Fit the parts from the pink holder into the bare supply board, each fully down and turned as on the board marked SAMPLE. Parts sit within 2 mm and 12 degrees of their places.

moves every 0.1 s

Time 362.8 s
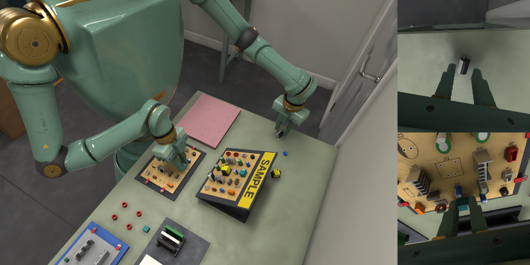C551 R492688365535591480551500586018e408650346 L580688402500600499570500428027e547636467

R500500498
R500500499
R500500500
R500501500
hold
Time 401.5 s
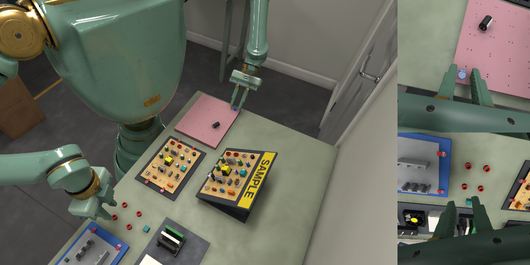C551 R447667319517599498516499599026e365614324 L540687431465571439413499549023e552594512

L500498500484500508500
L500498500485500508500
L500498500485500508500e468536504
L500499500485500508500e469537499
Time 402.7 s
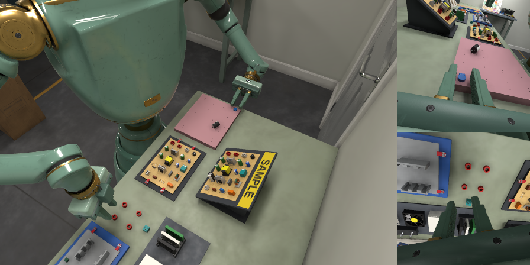C551 R447667319517599498516499599026e365614324 L541686431452517414413500549023e523629511

hold
L499502499
L498504498e495506496
L498504498e493508496
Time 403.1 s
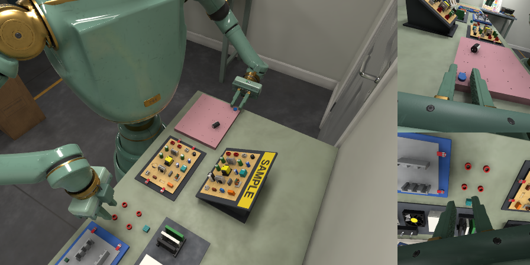C551 R447667319517599498516499599026e365614324 L540687430451517414413500549023e522630510

L499503499e495506497
Le497503498
hold
hold
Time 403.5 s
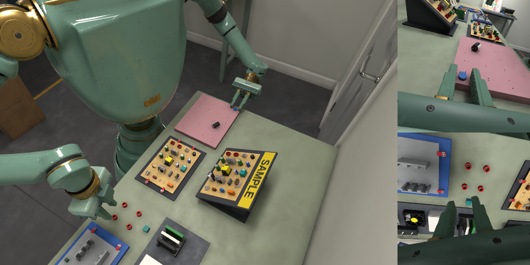C551 R447667319517599498516499599026e365614324 L540688430452517414413500549023e521632509

hold
L500500500500500500496
hold
L500500500500500500496
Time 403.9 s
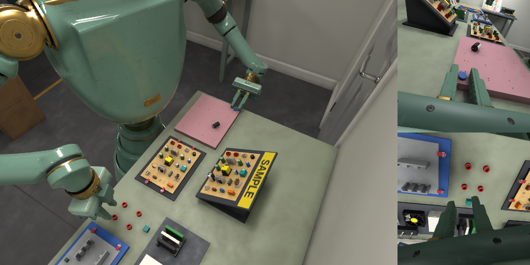C551 R447667319517599498516499599026e365614324 L540688430452517414413500549015e521632509

hold
L500500500500500500496
hold
L500500500500500500497
hold
L500500500500500500497
L500500500500500500497
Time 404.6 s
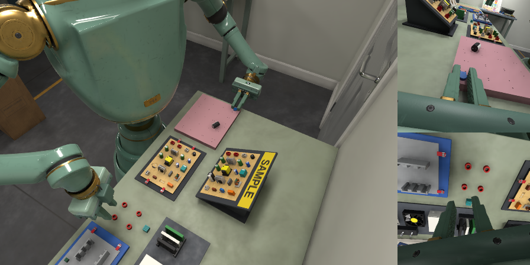C551 R447667319517599498516499599026e365614324 L540688430451517414413500549013e521632509

L500500500501500500497
L500500500501500500497
L500500500500500500497
L500497500500500500497
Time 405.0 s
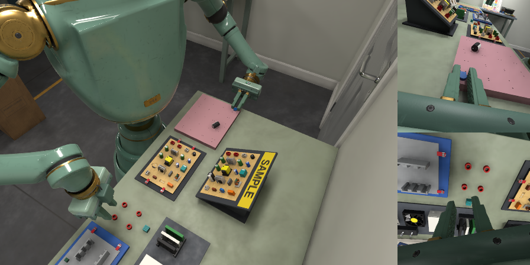C551 R447667319517599498516499599026e365614324 L540688430451517414413499549013e521632509

L500491500500500500497e496498504
L498489498501501496506e491499505
L496490493503503491500e490498506
L496492490505504487500
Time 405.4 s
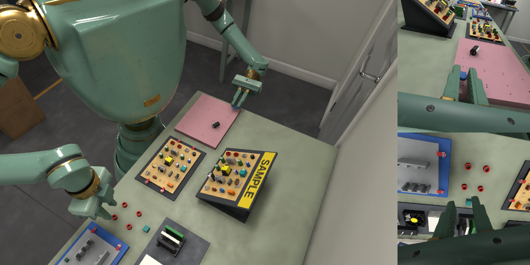C551 R447667319517599498516499599026e365614324 L539684428451525417415506552013e518631512

L496493489505504485500
L496493490505504485500
L496493490505504486500
L495494490506504486500
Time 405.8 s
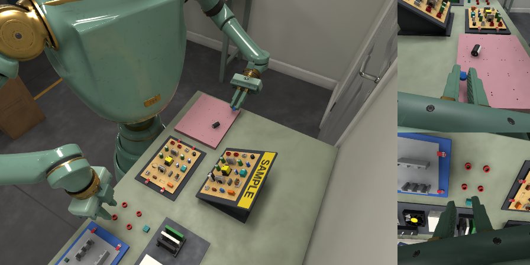C551 R447667319517599498516499599026e365614324 L537681423453542422421520558013e518628515

L495493490506503486500
L495493490504505486500e507491504
L494495489501508487500e511495500
L493497488500510487500e510500496
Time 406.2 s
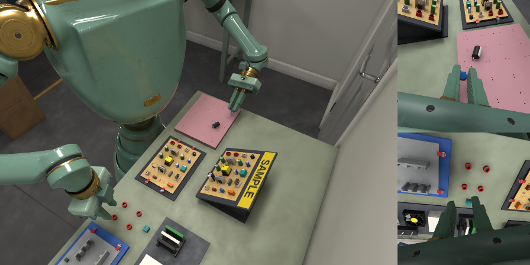C551 R447667319517599498516499599026e365614324 L535679419457555429432532566013e521625516

L493497488499510487500
L493496488499510487500
L493497488499511487500
L493497487500511487500
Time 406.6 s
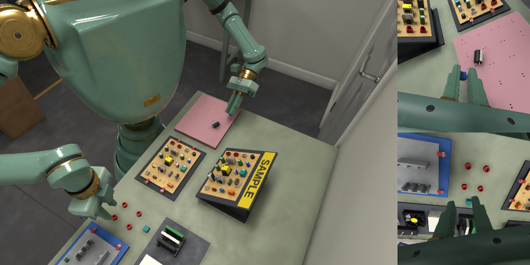C551 R447667319517599498516499599026e365614324 L532678413457563435452545575013e524626514

L493496487500510487500
L493496488500510488500
L493497488499511488500
L493497488499511487500
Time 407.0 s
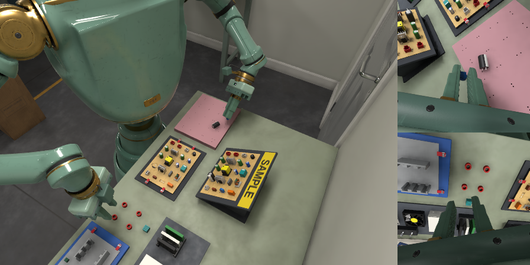C551 R447667319517599498516499599026e365614324 L529677408460570441474553581013e529628510

L494497488500510487500
L494497488500510487500e505509487
L494497488499511487500e504510487
L493497488499511487500
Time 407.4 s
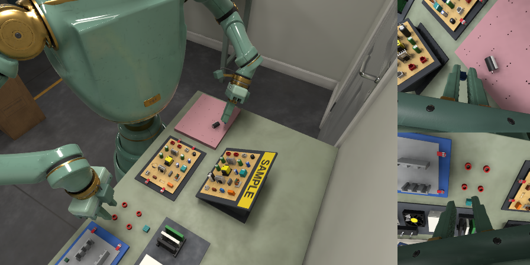C551 R447667319517599498516499599026e365614324 L526676402466577447499556583013e531631504

L493497487499510488500
L492498488499511489500
L490499489500513490500
L489500489500514491500
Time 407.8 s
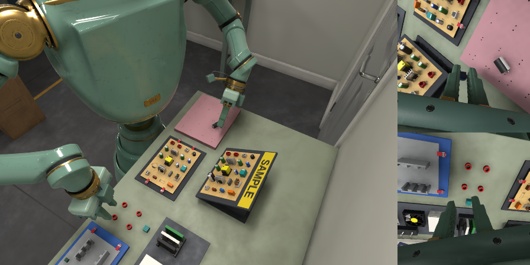C551 R447667319517599498516499599026e365614324 L522675397470582452523555580013e534635497

L488500488499514492500
L488500488499514492500
L488499488499514492500
L489499488499514492500
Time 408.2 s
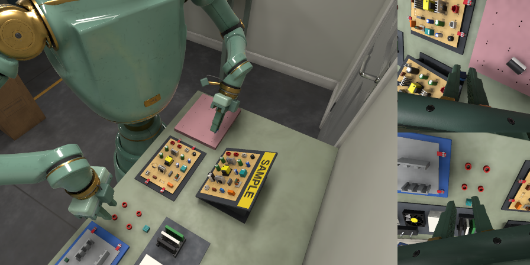C551 R447667319517599498516499599026e365614324 L516675392471585457546552572013e537639488

L489500489500514492500
L491500492500511494500e500508483
L496500496500505497500
hold
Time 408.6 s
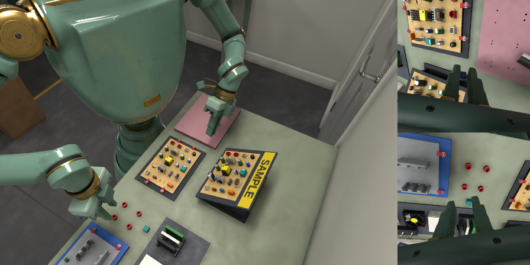C551 R447667319517599498516499599026e365614324 L514675389472587460559548565013e537642481

L500499501
hold
L497500497500503498500
L493500492499509495500
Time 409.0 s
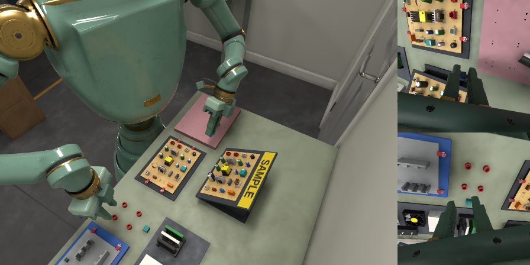C551 R447667319517599498516499599026e365614324 L513675388473588461562547563013e537642481

L490500489499513492500
L489500488499514491500
L488499488500514492500
L488499489500514492500
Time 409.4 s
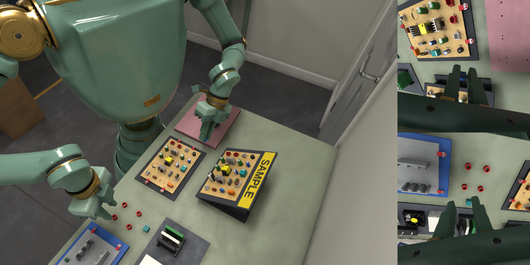C551 R447667319517599498516499599026e365614324 L508675383476591466579539547013e537645471

L489500489499514492500
L489500489499514492500
L489500489499514491500
L489500489500514491500
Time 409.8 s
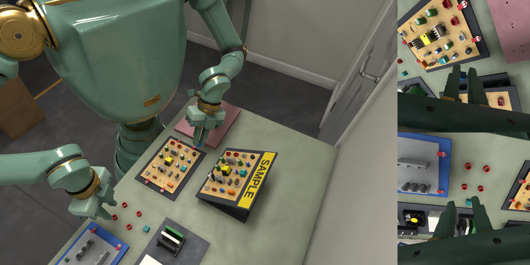C551 R447667319517599498516499599026e365614324 L503676378481593469592528528013e537647461

L487500488500515493500
L484501486500516494500
L482502484501516494500e491503472
L482502483501516495500e489502471
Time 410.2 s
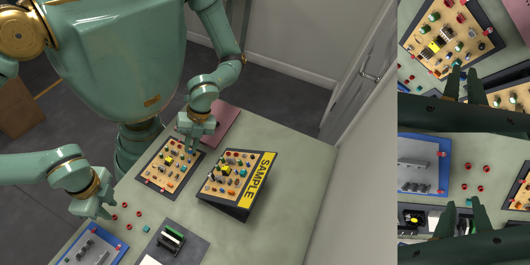C551 R447667319517599498516499599026e365614324 L496677371483595474598518505013e535647449

L481502483501516495500
L481502483501516495500
L481502484501517495500
L481502484501517495500
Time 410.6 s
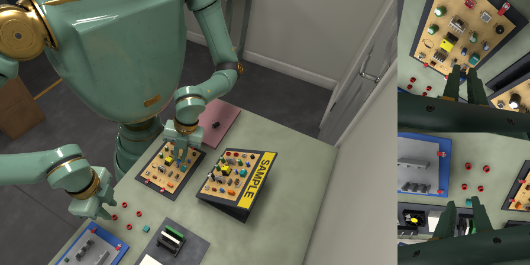C551 R447667319517599498516499599026e365614324 L487678364485597480597511480013e530647436

L480502484500516495500
L480501484500516495500
L480501483501516495500
L480502483501516495500
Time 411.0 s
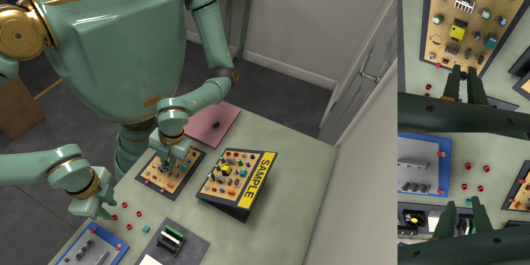C551 R447667319517599498516499599026e365614324 L479679356489598485590504457013e525644424

L486504488500513496500
L494506495
L499509500500501500500
L501511501
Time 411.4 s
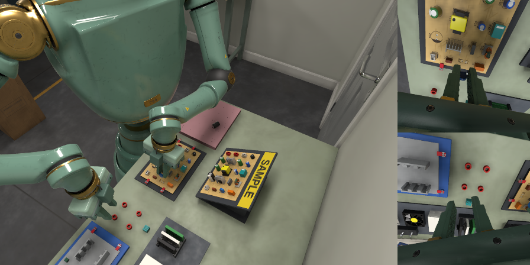C551 R447667319517599498516499599026e365614324 L476682354490598486586502449013e522643420

L501512501
L501512501
L500510501
L500508501
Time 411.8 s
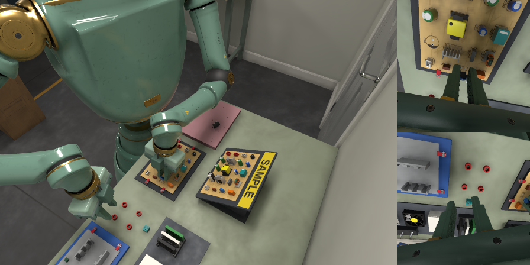C551 R447667319517599498516499599026e365614324 L476687354490598486586502449013e521644422

L500505500
L499502500
L499501500
hold
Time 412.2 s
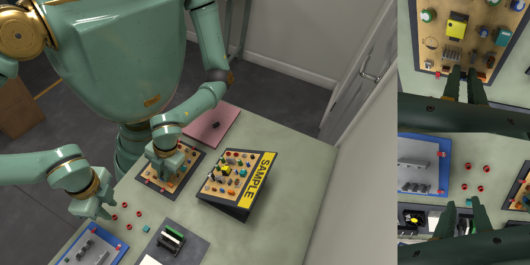C551 R447667319517599498516499599026e365614324 L476689354490598486586502449013e521644422

hold
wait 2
L500501500
hold
L500501501
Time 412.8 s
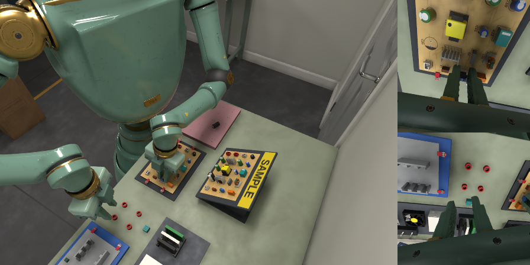C551 R447667319517599498516499599026e365614324 L476689354490598486586502449013e521644422

L500501501
L500501500
L499501500
L499502500
hold
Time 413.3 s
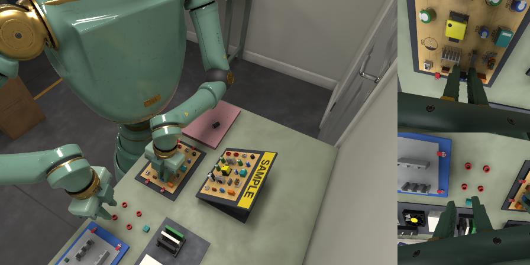C551 R447667319517599498516499599026e365614324 L476689354490598486586501449013e521645422

hold
L500501500
L501499500
hold
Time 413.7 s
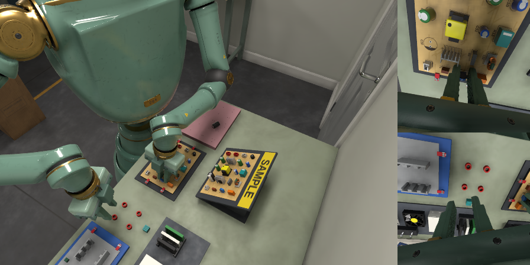C551 R447667319517599498516499599026e365614324 L476690354490598486586502449013e521645422

L500499501
L500500501
L500501501
hold
hold
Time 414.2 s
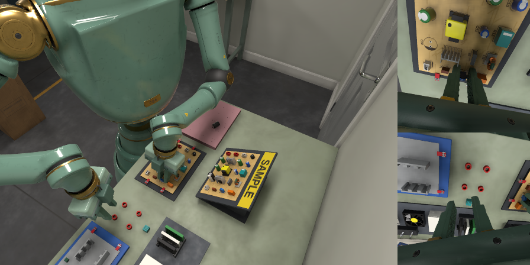C551 R447667319517599498516499599026e365614324 L476690354490598486586502449013e521645422

hold
L501500502
L501501502
hold
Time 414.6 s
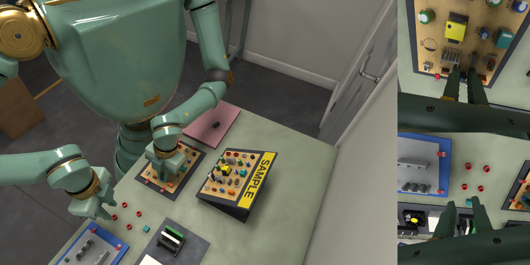C551 R447667319517599498516499599026e365614324 L476690354490598486586502449013e521645423

L500502501
L500502501
L501502502
hold
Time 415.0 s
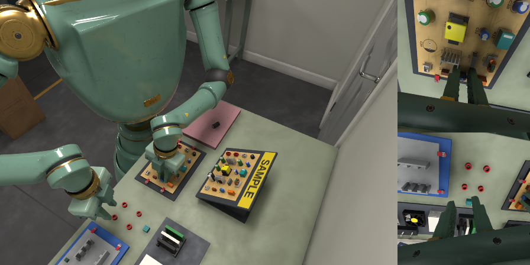C551 R447667319517599498516499599026e365614324 L476690355490598485586502449013e521645423

L500502501
hold
hold
hold
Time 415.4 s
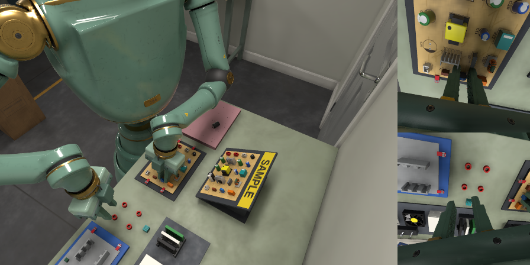C551 R447667319517599498516499599026e365614324 L476690355490598486586501449013e521645423

L500501500500500500514
L500501500500500500505
L500500499500500500496
hold
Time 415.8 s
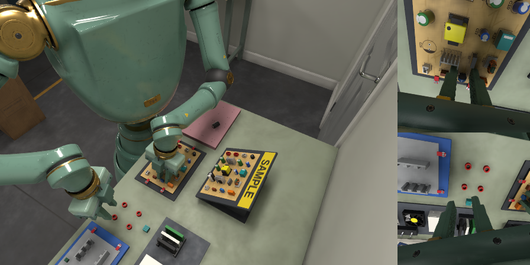C551 R447667319517599498516499599026e365614324 L476691354490598486586502449022e521645423

hold
L500499501500500500496
hold
hold
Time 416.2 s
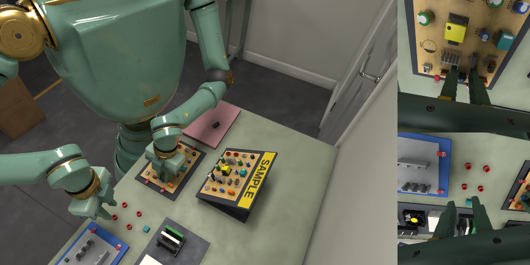C551 R447667319517599498516499599026e365614324 L476691355490598486586502449018e521645423

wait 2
L500496500
L500492499
L500488499
L500484500
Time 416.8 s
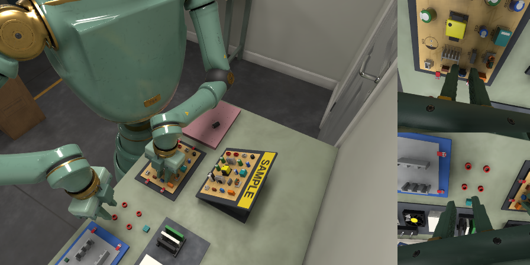C551 R447667319517599498516499599026e365614324 L476688354490598486586502449018e521644422

L500481500
L501479501500500499504
L505479505e504498499
L510481510e508499504
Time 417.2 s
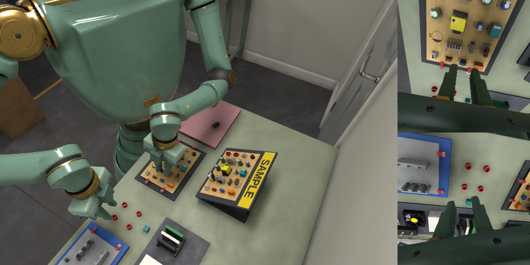C551 R447667319517599498516499599026e365614324 L477679355490598485586501449022e523643421

L512482513
L515482515
L524487523
L532491532
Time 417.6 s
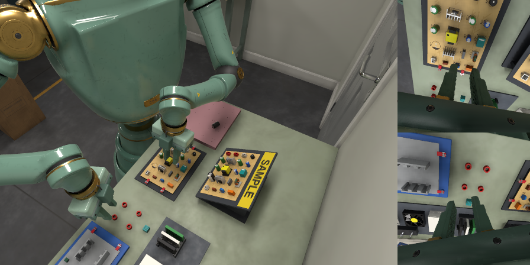C551 R447667319517599498516499599026e365614324 L484671362490598485586501449022e531642425

L536493536e532497534
L536493536501500500505e529496537
L535494535e528493539
L535494535e527490541
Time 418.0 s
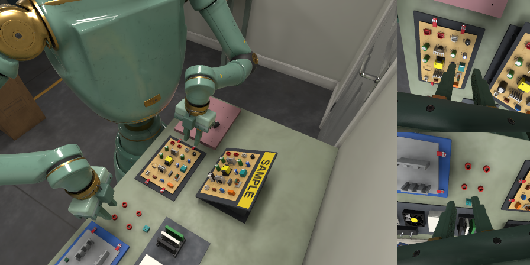C551 R447667319517599498516499599026e365614324 L500668377490598485586501449027e544640441

L535494536e525488543
L534494536e522486545
L534494535e519482546
L534493535e516479548
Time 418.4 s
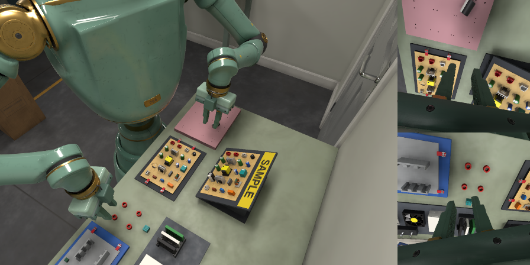C551 R447667319517599498516499599026e365614324 L515665393490598485586501449027e554634461

L535494535e514476550
L536495536501500500505e511472551
L536494536e508466551
L535493534e506460549
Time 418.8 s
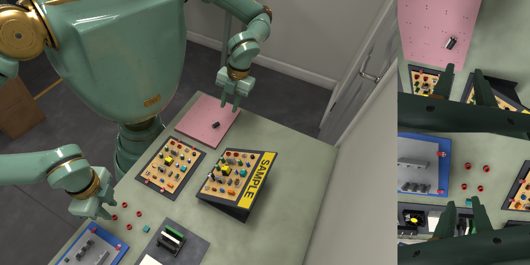C551 R447667319517599498516499599026e365614324 L531662408490598486586501449032e559622483

L530494530500500500500e505460541
L524495525e504462532
L518496518
L512497512500500500503
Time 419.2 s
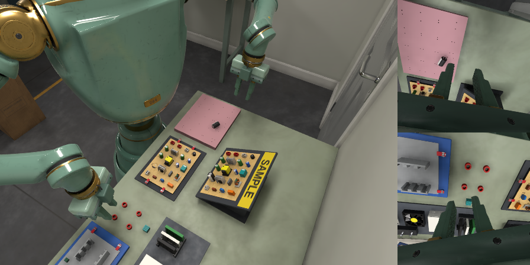C551 R447667319517599498516499599026e365614324 L542660419490598486586501449032e560605498

L506499506
L502499502500500500496
hold
hold
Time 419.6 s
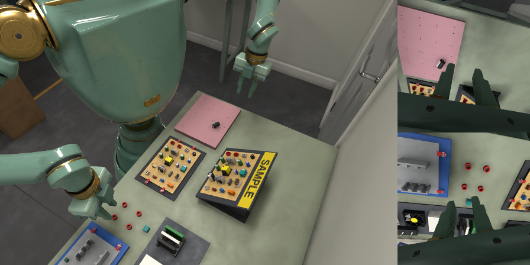C551 R447667319517599498516499599026e365614324 L544660420490598485586502449031e561601500

hold
hold
B496500500
L500500500500500500503 B483500500
B468500500
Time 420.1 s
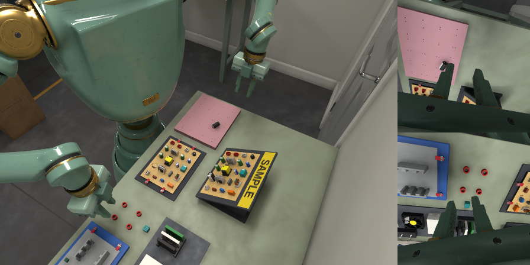C551 R445667322517599498516499599026e363614327 L541660423489598486586502449034e559601502

L496498504500500499500 B459500500
L497499503500500499496 B458500500
B466500500
B481500500
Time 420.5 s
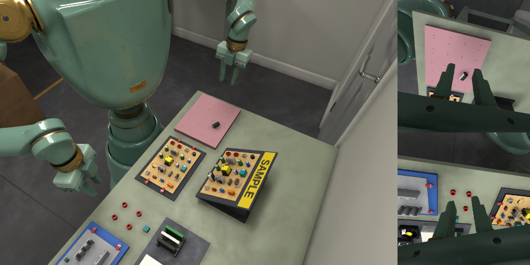C551 R433666336517598498516500599026e352614340 L530660437490598486586501449030e548602515

hold
hold
hold
hold
